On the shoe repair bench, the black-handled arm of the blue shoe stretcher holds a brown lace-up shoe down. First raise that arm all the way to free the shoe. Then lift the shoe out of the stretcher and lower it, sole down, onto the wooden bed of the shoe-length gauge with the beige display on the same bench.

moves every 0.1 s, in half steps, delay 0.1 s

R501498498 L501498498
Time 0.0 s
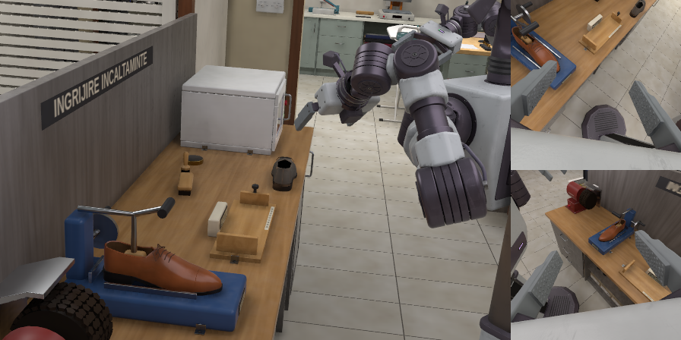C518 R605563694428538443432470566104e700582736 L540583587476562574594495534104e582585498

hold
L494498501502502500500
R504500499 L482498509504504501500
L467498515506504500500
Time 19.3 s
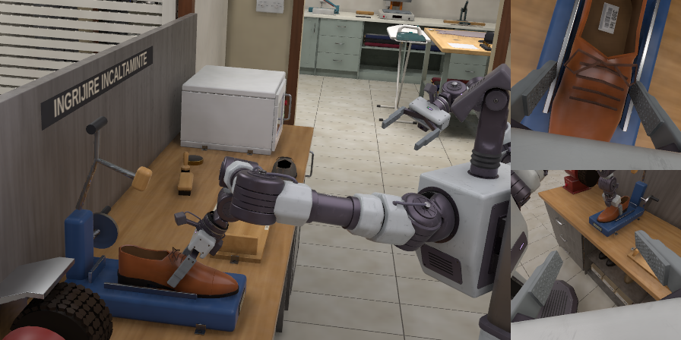C518 R605617694428538442432470566104e700635736 L462694625446584504508500600103e508618566

hold
L502498500
hold
hold
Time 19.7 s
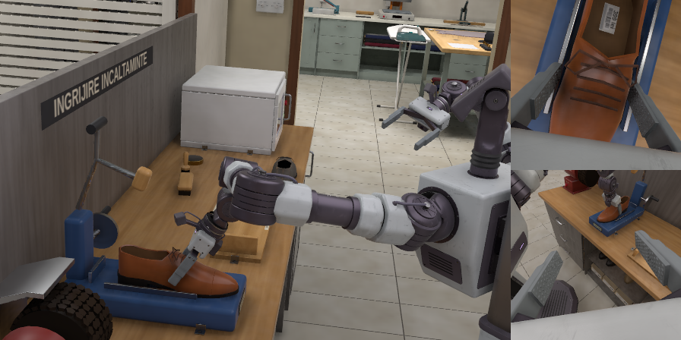C518 R605617694428538442432470566104e700635736 L462694625446584504508500600082e508618566

hold
hold
hold
hold
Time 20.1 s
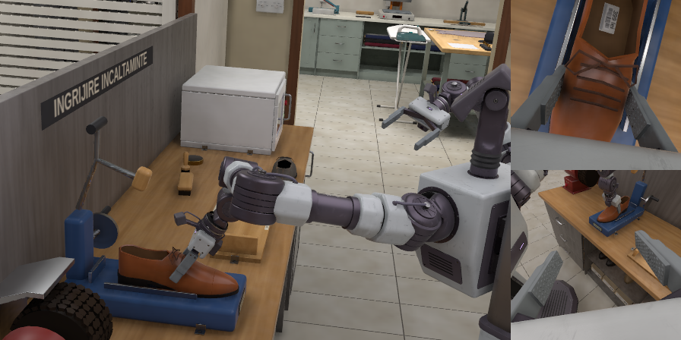C518 R605617694428538442432470566104e700635736 L462694625446584504508500600073e508618566

hold
L504478499e503484503
L508458498
L512442499
L518438498
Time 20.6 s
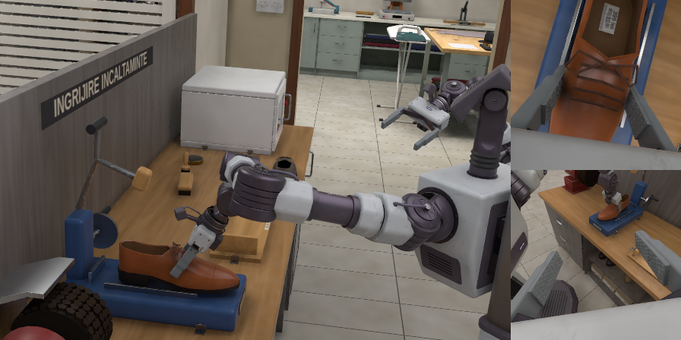C518 R605617694428538442431470566104e700635736 L463688624446584504508500600073e509614565

L518444498e507472502
L516456498e507468504
L510474498e505476505
hold
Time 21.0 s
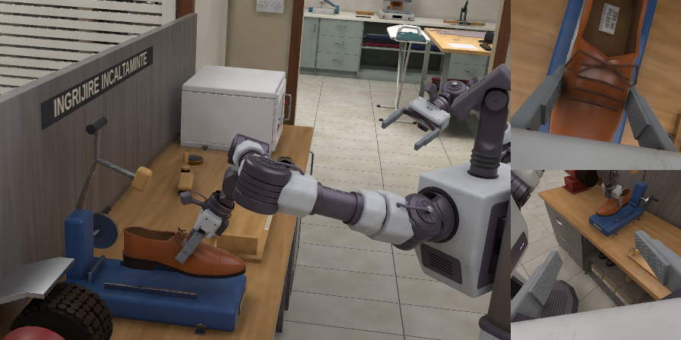C518 R605617694428538442431470566104e700635736 L466680624446584504508500600073e511609564

hold
hold
L512494524500510500500
L523492550500520500500
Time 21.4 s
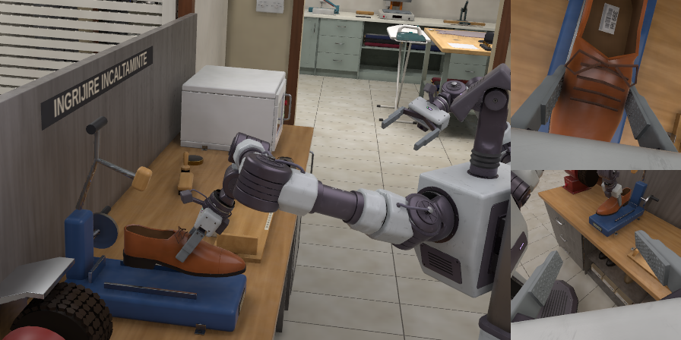C518 R605617693428538442431470566104e700635736 L466680626446584505510500599073e511609565

L534490576500528502500
L539490591500534502500
L541492597500538500500
L541492599500540500500e498484550
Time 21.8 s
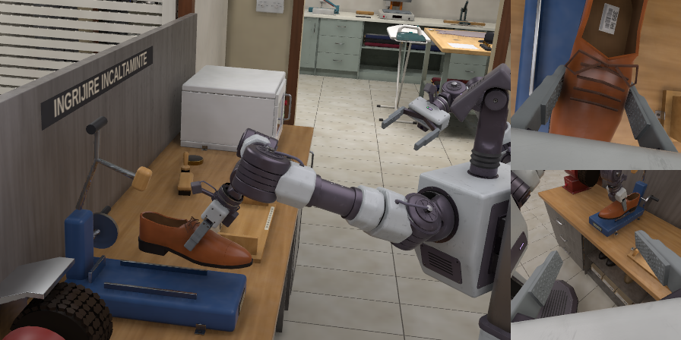C518 R605617694428538443432470566104e700635736 L473679644449584517533501594073e510606574

L541492599502538501500e501482551
L541492599502538501500e501484555
L540492601500538500500
L540492603500540500500
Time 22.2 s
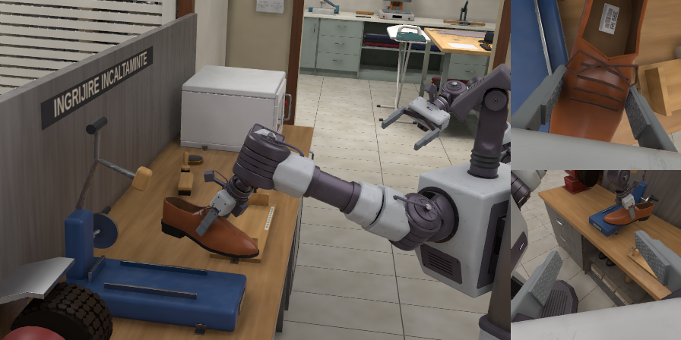C518 R605617694428538443432470566104e700635736 L481678665456584531558501582073e510603585

L540492601502540500500
L537494600502538500500
L535494597502538501500
L532494595502538501500e507502562
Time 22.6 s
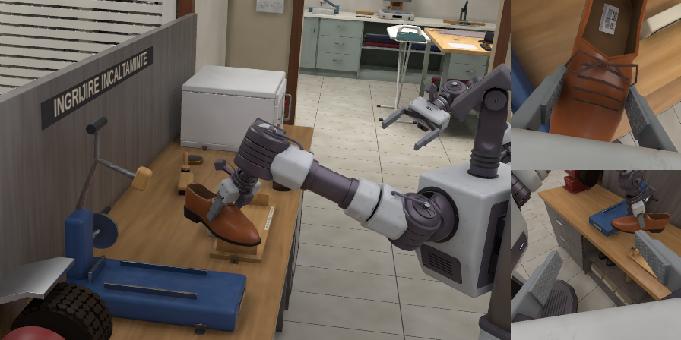C518 R605617694428538443432470566104e700635736 L488678686466584542578500562073e510603597

L532494593502538501500e512498563
L529496592500538500500
L529498592500538500500
L528496596502538501500
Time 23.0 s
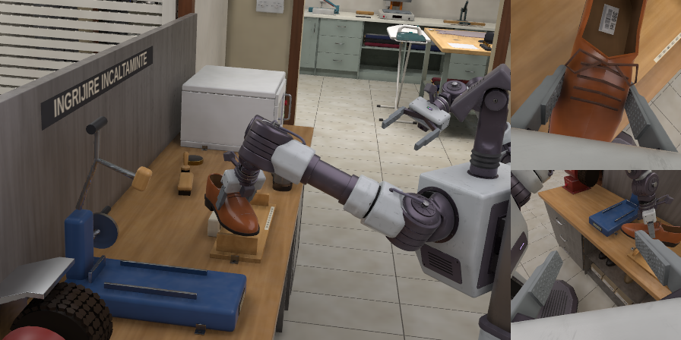C518 R605617694428538443432470566104e700635736 L495678706480585549593500538073e513603610

L526498595502538501500
L526498595502538501500
L526498595502538501500
L527498590502538501500
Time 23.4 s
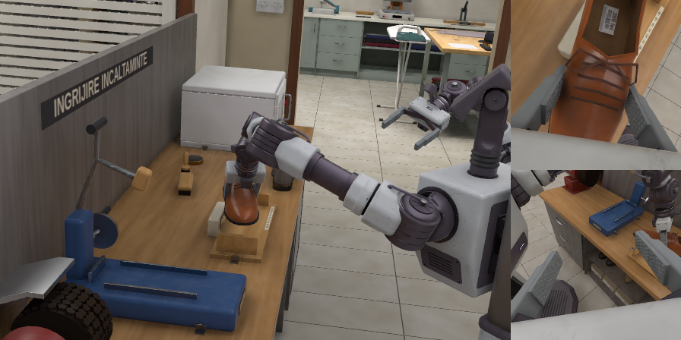C518 R605617694428538443432470566104e700635736 L500679726495584554599500510073e519607627

L523504575502538500500
L518516557502534500500
L512544547502520501500
L510570539
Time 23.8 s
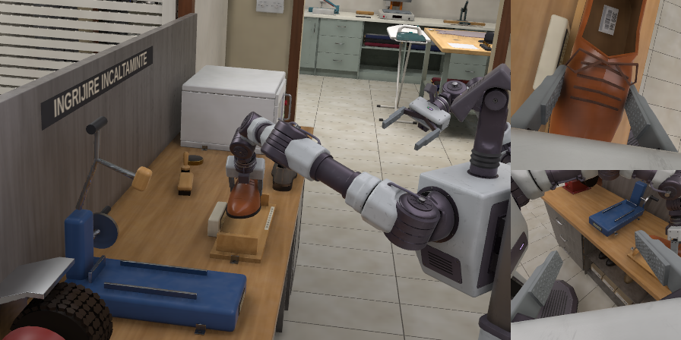C518 R605617694428538443432470566104e700635736 L504684741508584554599499487073e527615643

L506580523500500502500
L502574508
L499558496
L500542492
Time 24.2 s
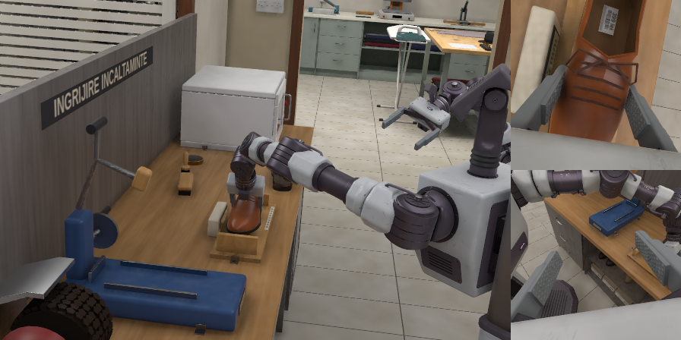C518 R605617694428538442432470566104e700635736 L505700745507584553599500486073e530626649

L500528492
L500518494
L501508496
L501500496
